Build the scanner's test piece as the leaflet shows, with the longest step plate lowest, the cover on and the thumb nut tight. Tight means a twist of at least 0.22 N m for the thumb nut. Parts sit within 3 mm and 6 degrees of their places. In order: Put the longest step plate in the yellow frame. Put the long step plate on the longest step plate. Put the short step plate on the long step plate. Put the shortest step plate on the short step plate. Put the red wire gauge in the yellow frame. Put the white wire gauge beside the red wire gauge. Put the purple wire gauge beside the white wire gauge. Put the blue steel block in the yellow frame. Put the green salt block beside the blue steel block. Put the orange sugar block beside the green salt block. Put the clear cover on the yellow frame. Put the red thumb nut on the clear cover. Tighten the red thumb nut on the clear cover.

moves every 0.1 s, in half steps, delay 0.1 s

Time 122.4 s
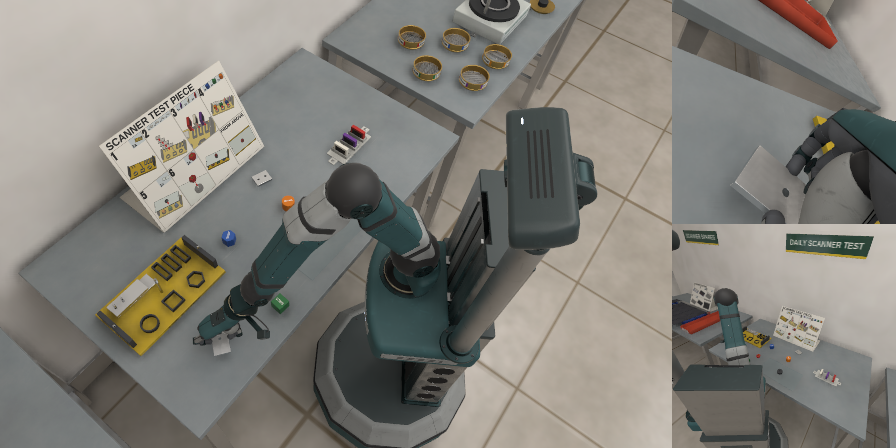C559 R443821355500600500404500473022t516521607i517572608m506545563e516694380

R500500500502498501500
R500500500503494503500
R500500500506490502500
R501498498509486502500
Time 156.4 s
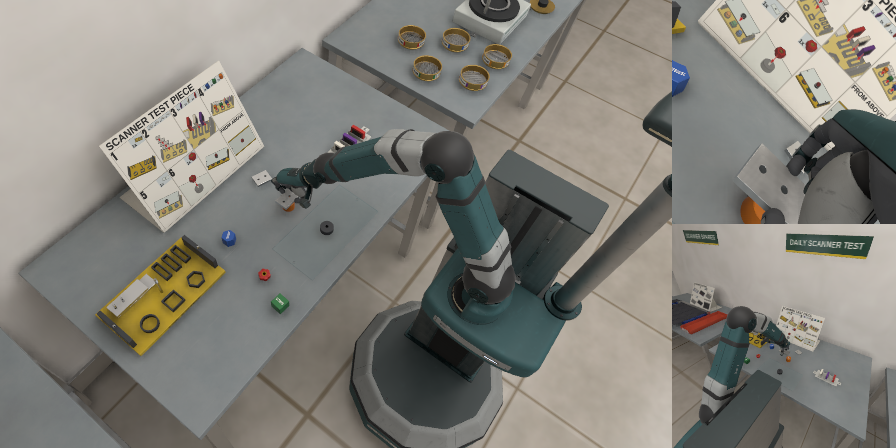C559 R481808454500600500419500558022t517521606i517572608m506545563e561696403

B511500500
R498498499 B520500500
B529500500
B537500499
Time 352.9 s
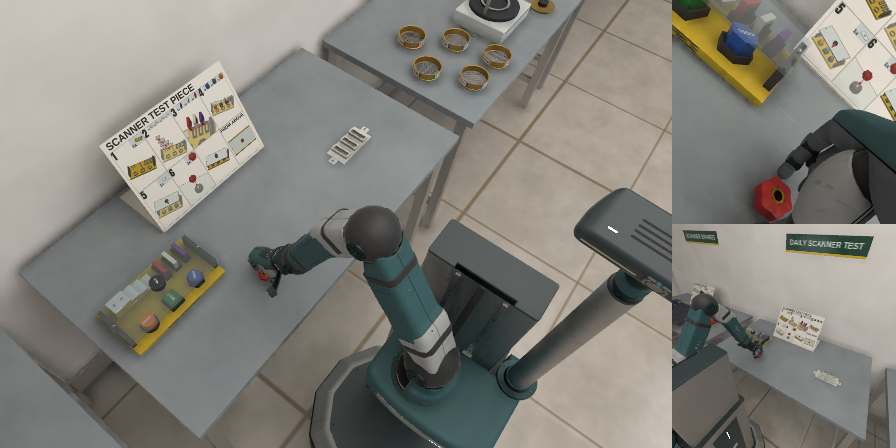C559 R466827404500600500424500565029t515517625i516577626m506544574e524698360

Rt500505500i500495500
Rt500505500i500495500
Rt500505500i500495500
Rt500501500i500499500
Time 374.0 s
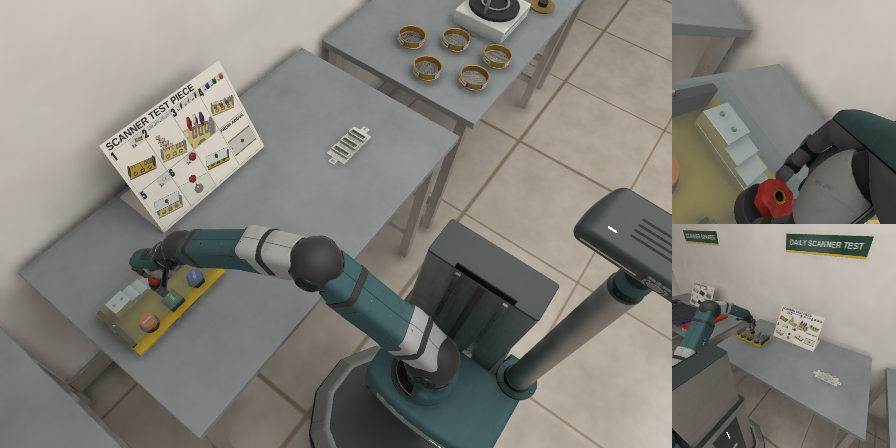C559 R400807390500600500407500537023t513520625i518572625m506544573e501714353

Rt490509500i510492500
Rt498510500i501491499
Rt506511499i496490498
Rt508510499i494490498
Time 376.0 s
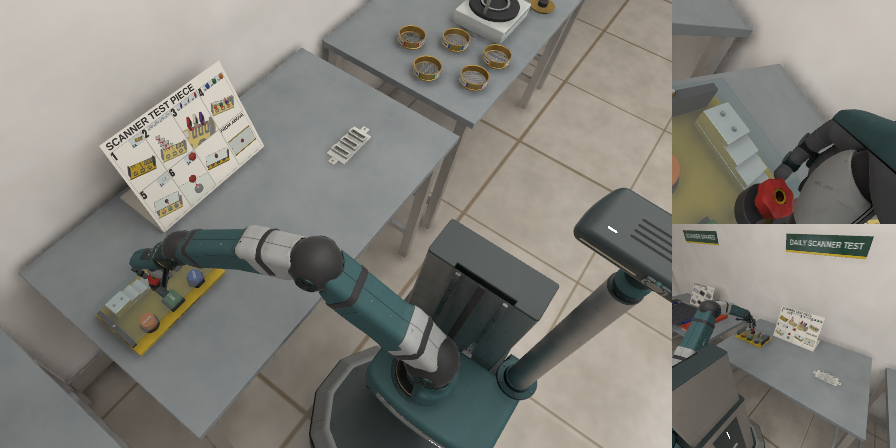C559 R400807390500600500407500537022t509521625i521572625m506544573e501714353

Rt495509499i505491499
Rt504511499i498490498
Rt507511499i494489498
Rt509506500i495493498
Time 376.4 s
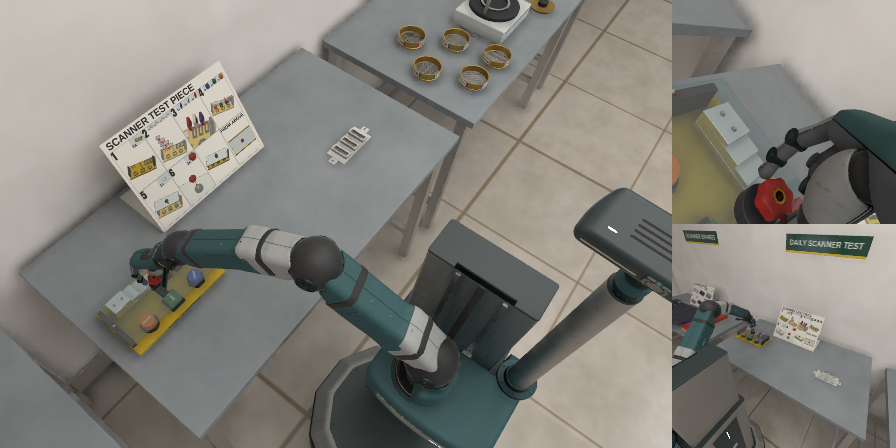C559 R400807390500600500407500537007t498531624i532561624m506544573e501714353

Ri495495499
Rt509505500i494495498
Rt510505499i493496498
Rt511505499i492496498
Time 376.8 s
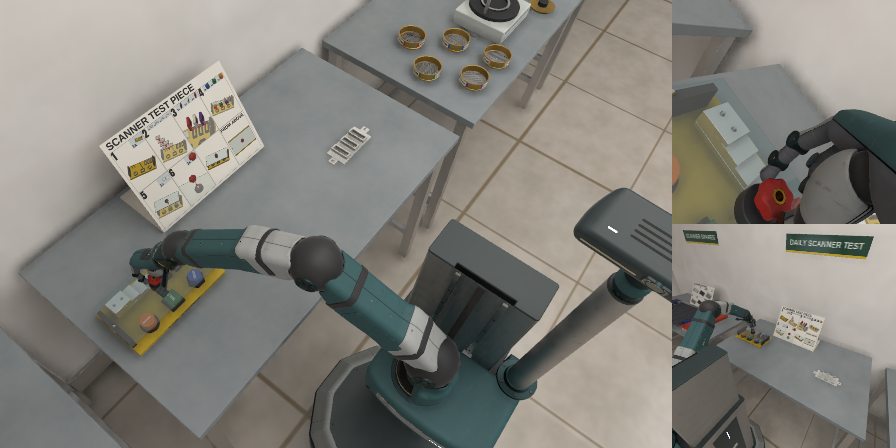C559 R400807390500600500407500537008t501530625i529562625m506544573e501714353

Rt512505498i492495497
Rt512506498i493494498
Rt511507498i494493498
Ri496492498
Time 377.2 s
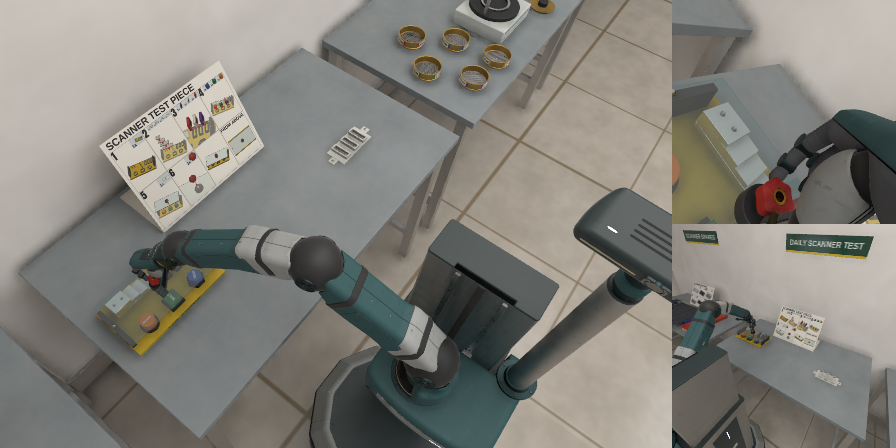C559 R400807390500600500407500537014t510526624i520566625m506544573e501714353

Rt504498500i497502500
Rt502495500i498504500
Rt501494500i499505500
Rt496496500i503504500
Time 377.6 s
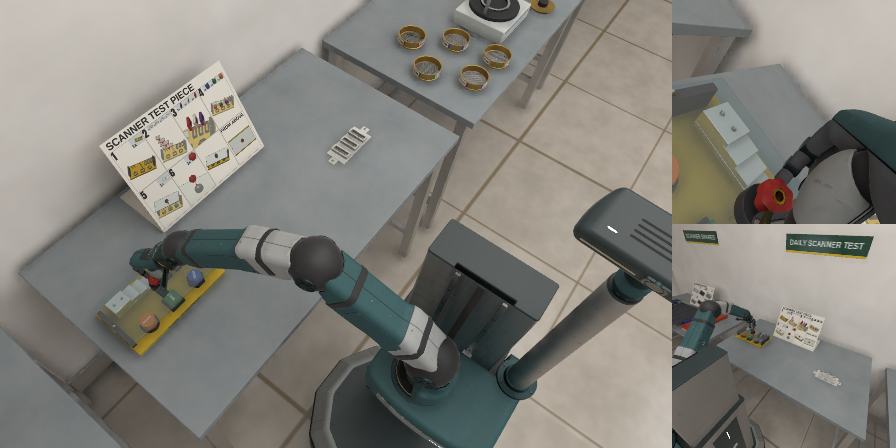C559 R400807390500600500407500537018t515524624i515569625m506544573e501714353

Rt488500500i510500500
Rt483505500i516495500
Rt484508500i516492500
Rt492509499i509492499
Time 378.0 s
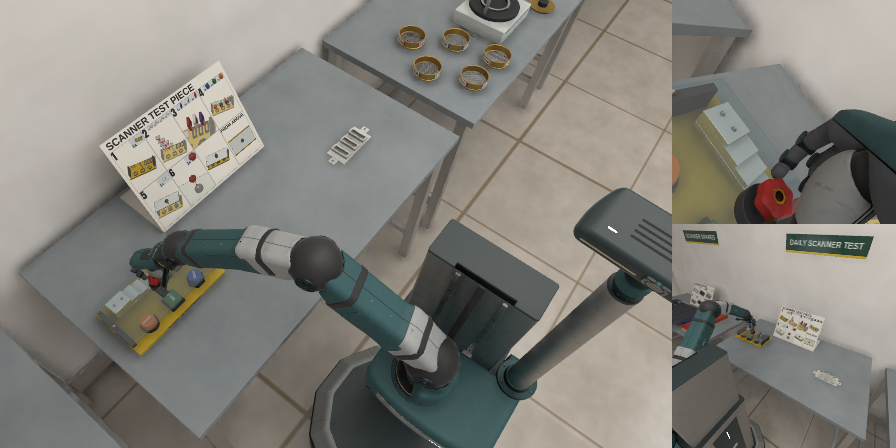C559 R400807390500600500407500537021t505522625i524571625m506544573e501714353

Rt500510500i500491499
Rt506511499i494490498
Rt509507500i494492498
hold
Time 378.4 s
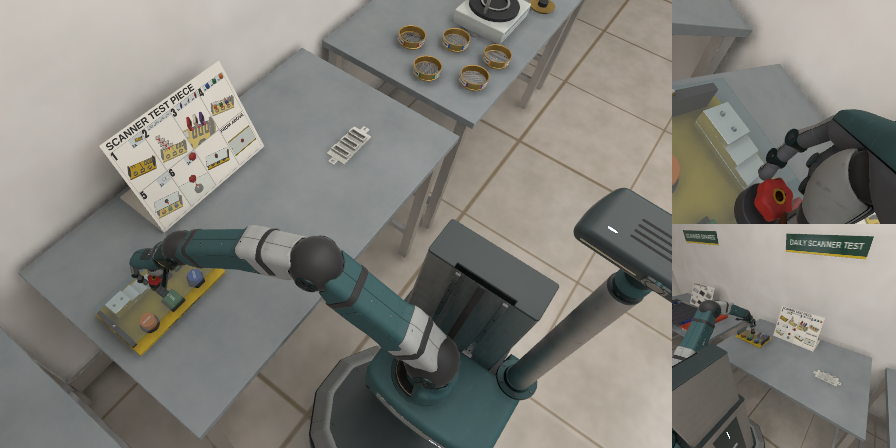C559 R400807390500600500407500537007t498531625i531561625m506544573e501714353

Rt509505500i495494498
Rt510505499i494495498
Rt511505499i493496498
Rt512505498i492495498
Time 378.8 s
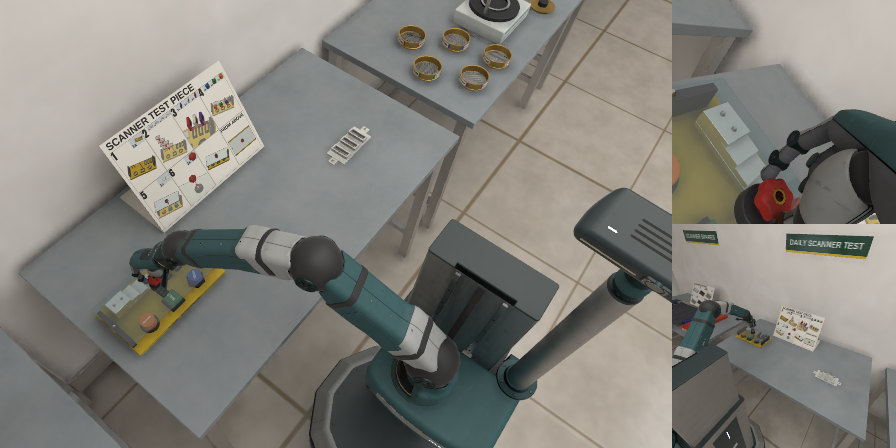C559 R400807390500600500407500537010t502529625i529562625m506544573e501714353

Rt512506498i492494498
Rt511508498i492493498
Rt509509498
Rt505499500i496501500
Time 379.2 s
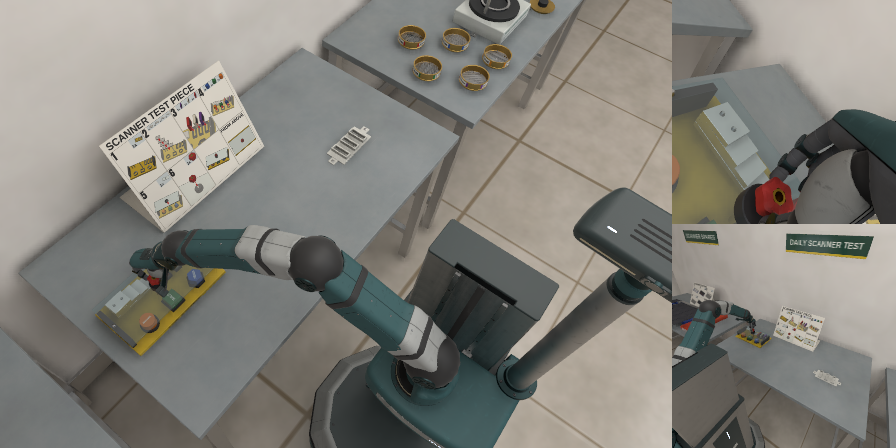C559 R400807390500600500407500537015t511526624i519567625m506544573e501714353

Rt503497500i498503500
Rt502494500i498505500
Rt499496500i501504500
Rt492498500i508501500
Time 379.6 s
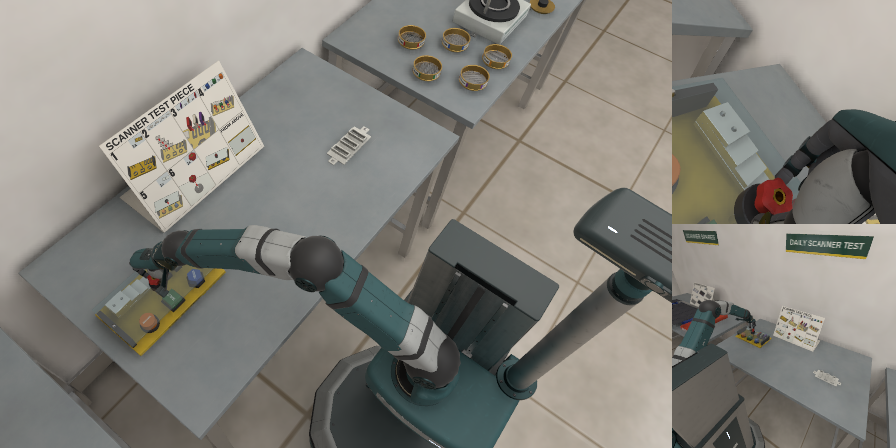C559 R400807390500600500407500537020t516523625i515570625m506544573e501714353

Rt484503500i514497500
R500500500t482507499i516493499
Rt488509499i511492499
Rt497510500i503491499
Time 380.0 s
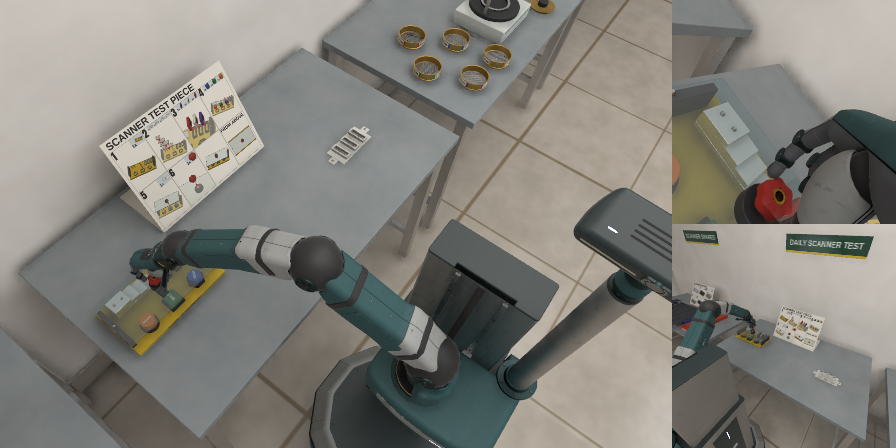C559 R400807390500600500407500537019t502523625i528569625m506544573e501714353

Rt505511500i497490499
Rt508510500i494490498
Rt508506500i495493498
hold
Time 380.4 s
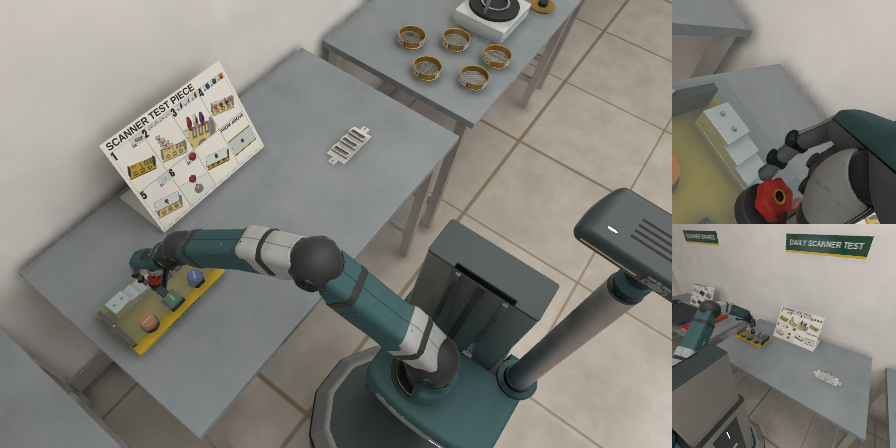C559 R400807390500600500407500537007t499531625i531561625m506544573e501714353

Rt507505500
Rt507505499i495494498
Rt508505499
Ri495494498
Ri495494498
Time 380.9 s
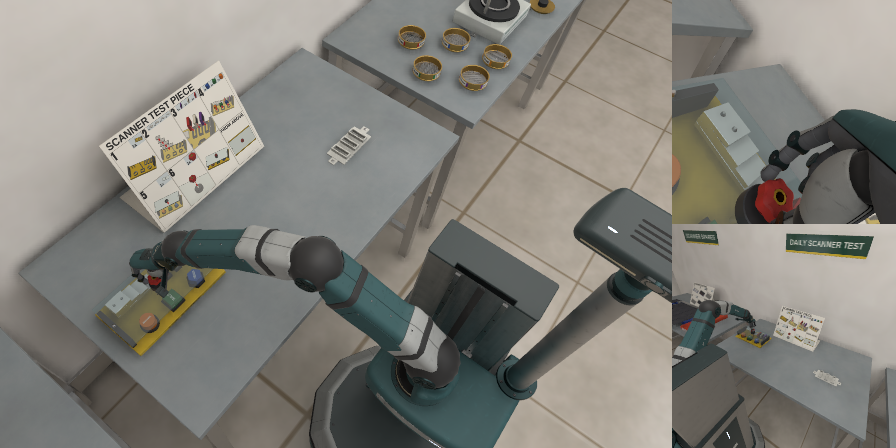C559 R400807390500600500407500537009t502529624i529562625m506544573e500714353

Rt507506499
hold
Rt499499500i500501500
Rt497497500i503504500
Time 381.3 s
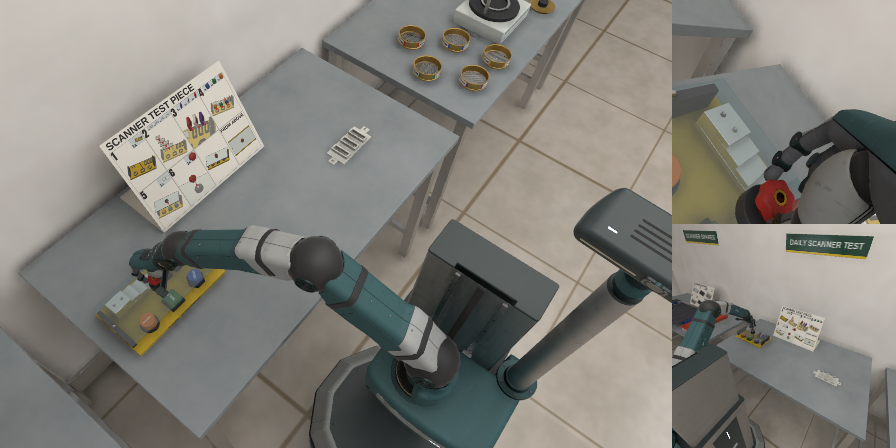C559 R399807389500600500407500537012t504528624i526564625m506544573e501714353

Rt496497500
Rt496499499i504502499
Rt495501500i504499500
Rt495503500i505497500
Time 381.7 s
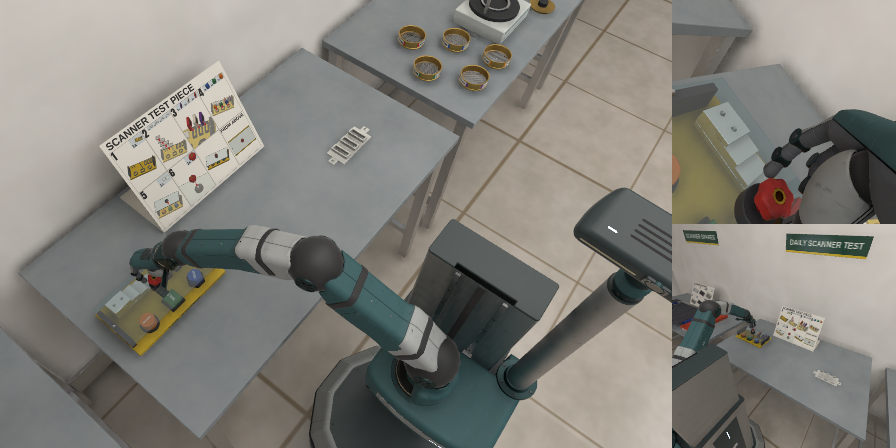C559 R400807390500600500407500537016t501525624i529568625m506544573e501714353

Rt496503500i504497500
Rt500505500i500495499
Rt505508500i496492499
Rt508510500i493490498
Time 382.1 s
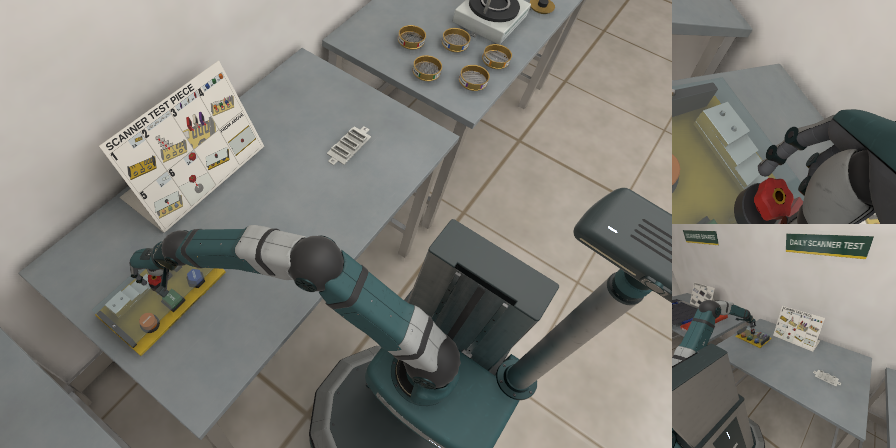C559 R400807390500600500407500537011t496528624i534564625m506544573e501714353

Rt509507500
hold
Rt507505500
hold
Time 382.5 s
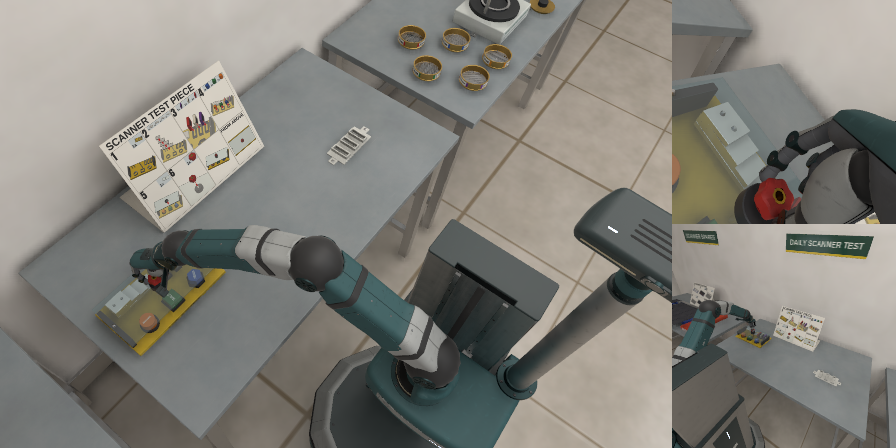C559 R400807390500600500407500537006t500531624i530560625m506544573e501714353

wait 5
Rt505507499i497494498
Rt501503499i499498499
Rt497498500i502503500
Rt497496500i504505500
Rt500494500i500507500
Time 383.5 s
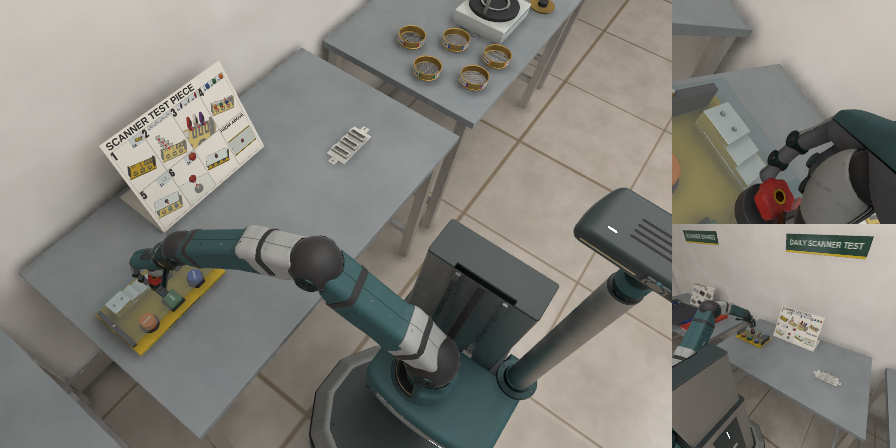C559 R400807390500600500407500537007t499531624i530561625m506544573e501714353

Rt507493500i494508500
Rt513492500i487507500
Rt515494500i486505500
Rt499501500i501500500
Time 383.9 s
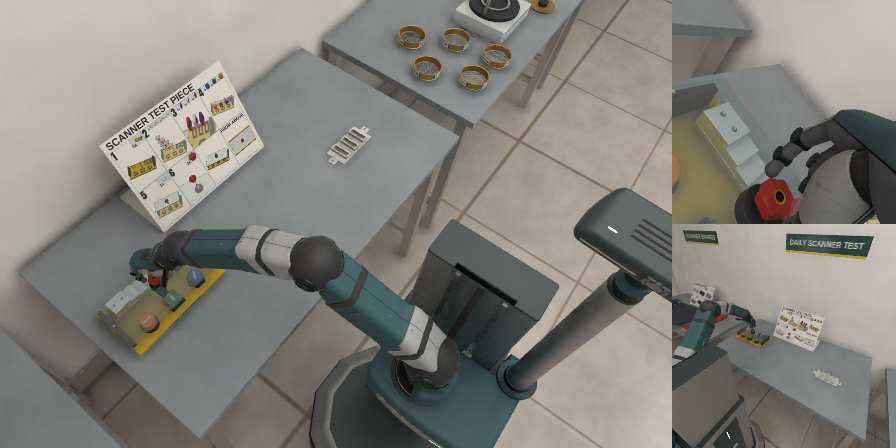C559 R400807390500600500407500537019t504523624i526570625m506544573e501714353

Rt504500500i496502501m500499501
Rt504499500i496501501
Rt508508500
Rt504507500i496496500
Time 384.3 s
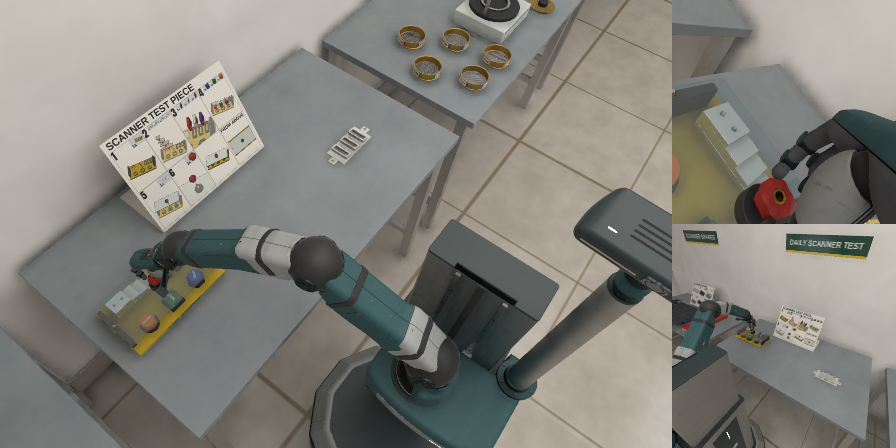C559 R400807390500600500407500537022t511522625i519573626m506544574e501714353

Rt502506500i499495500
Rt501500500i500494500
Ri500493500
Ri500496500
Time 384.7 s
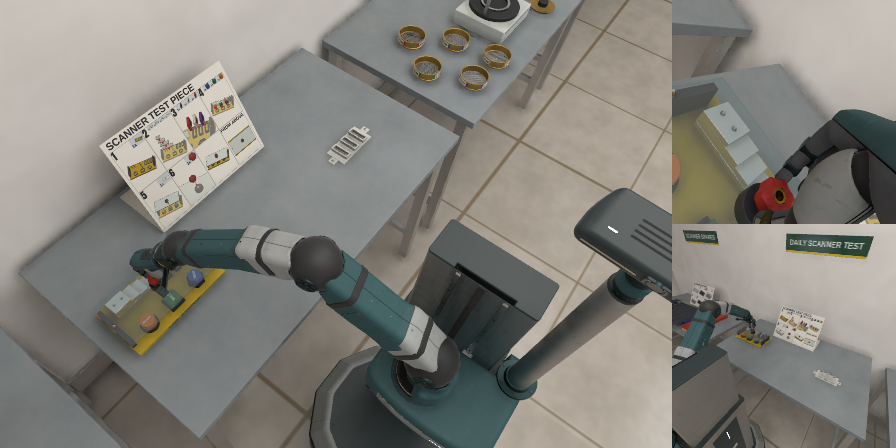C559 R400807390500600500407500537015t515526625i515569626m506543574e501714353

Rt500506499i500496499
Rt501511498i501493498m500500497
Rt501512497i501491497
Rt501512497i501490497m500500497
R500500500m500500497
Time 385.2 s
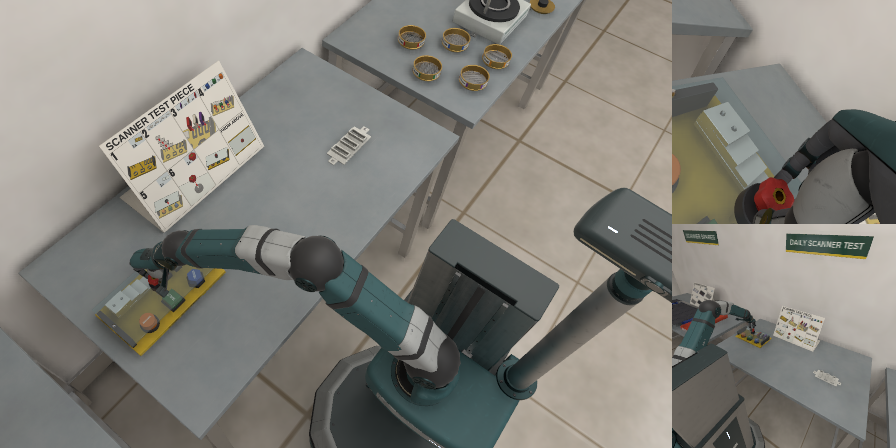C559 R400807390500600500407500537013t515528624i515567625m506543571e501714353

Rm500500497
Rt501510498m500500497
hold
Rm500500497
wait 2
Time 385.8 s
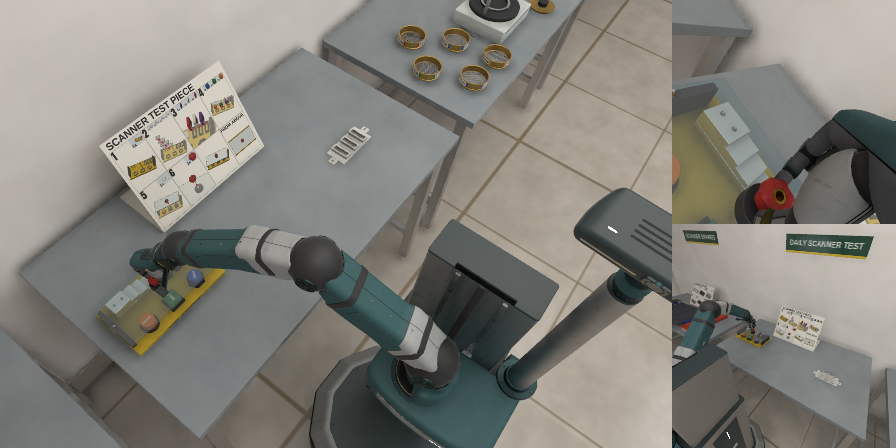C559 R400807390500600500407500537013t515527625i515567625m506544567e501714353

Rm500500497
hold
hold
Rm500501499
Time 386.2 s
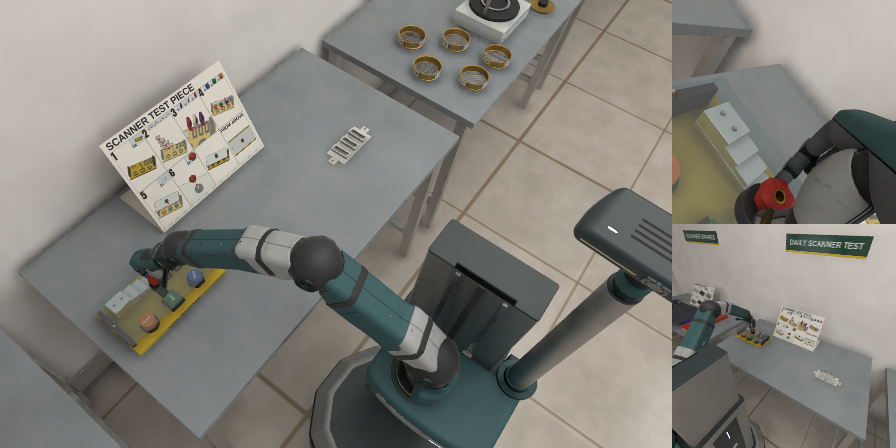C559 R400807390500600500407500537013t515527625i515567625m506544563e501714353

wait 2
Rt501506499i501494499m500499501
Rt500497500i500503500m500499502
Rt499495500i501505500m500499503
Rt494497500i506503500m500500503
Rt487501500i512499500m500500503
Rt484506500i516494500
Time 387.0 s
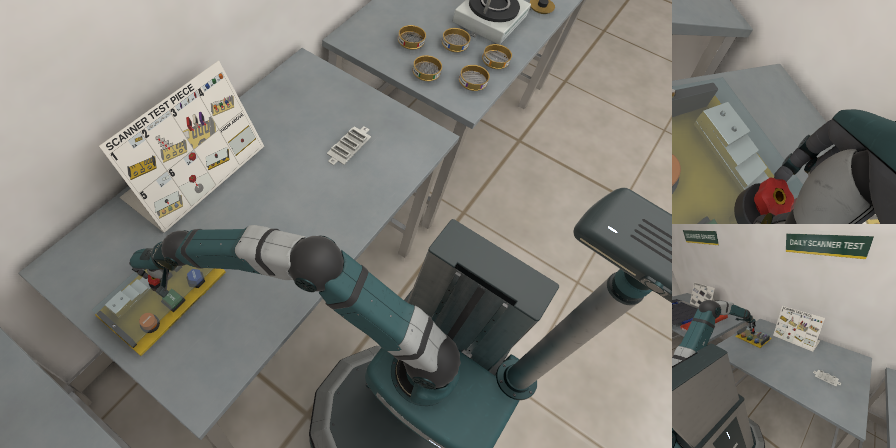C559 R400807390500600500407500537019t512523625i518571626m506543566e501714353

Rt487509500i512492500m500500502
Rt496509500i505491500
Rt504511499i497490498
Rt509512499i494489497m500500501
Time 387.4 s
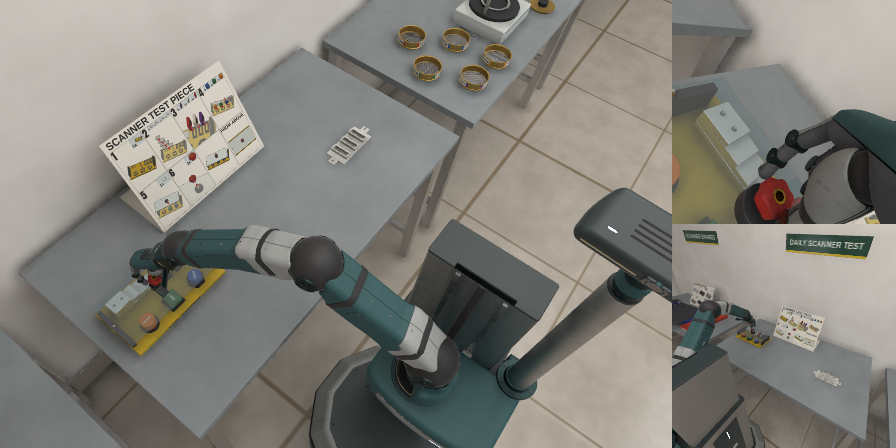C559 R400807390500600500407500537007t497531625i532562626m506543568e501714353

Rt510508500i494492498
Ri495493498m500500501
Rt510506500i494494498
Rt511507499i494494497
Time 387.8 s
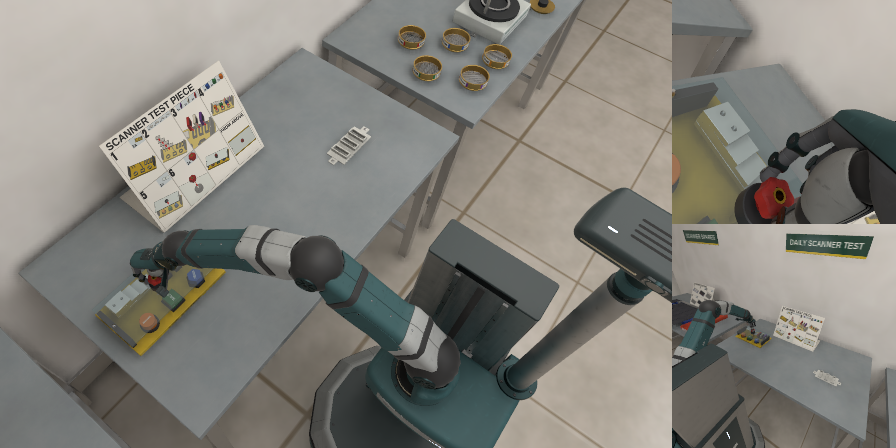C559 R400807390500600500407500537005t500532625i529561626m506543569e501714353

Rt512507498i493494497
Rt512508498i493493497
Rt512509497i493493497m500500501
Rt511510497i494492497
